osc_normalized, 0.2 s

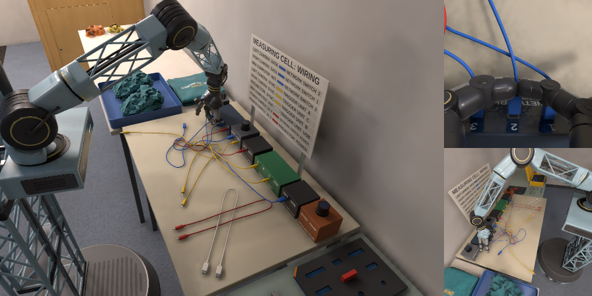R 671 456 41, -10 4 -99, -24 97 6, 0, tips 0 -13 158, 30 95 176, 0 7 160, -30 103 173. Base. Camera 413 -843 909, 19 76 -62, 97 -23 1

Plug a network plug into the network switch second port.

[0.028, 0.008, 0.002, 0.002, 0.007, 0.045, 1.00, 0.000, 0.000, 0.000, 0.000, 0.000, 0.000, 0.000, 0.000, 0.000, 0.000, 0.000, 0.000, 0.000, 0.000, 0.000]
